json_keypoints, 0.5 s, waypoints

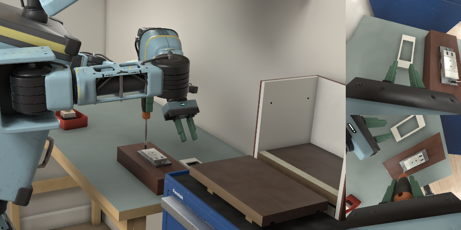R 411 58 206, -1 0 -100, -6 -100 0, 33. L 561 77 87, 12 -63 -77, -98 -18 0, 30. Base. Camera -88 -1563 728, 32 90 -31, 95 -32 5
{"right": {"points": [412.1, 58.2, 325.7, 412.6, 84.7, 205.8, 409.6, 32.1, 205.7]}, "left": {"points": [547.0, 152.8, 178.7, 536.5, 72.8, 86.5, 585.5, 81.7, 86.6]}, "base": [0.0, 0.0, 0.000]}

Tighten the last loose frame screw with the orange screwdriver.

{"right": {"points": [411.1, 61.8, 319.0, 402.7, 67.2, 199.0, 418.1, 54.5, 199.0]}, "left": {"points": [547.2, 152.9, 177.9, 536.6, 72.9, 85.7, 585.6, 81.8, 85.8]}}
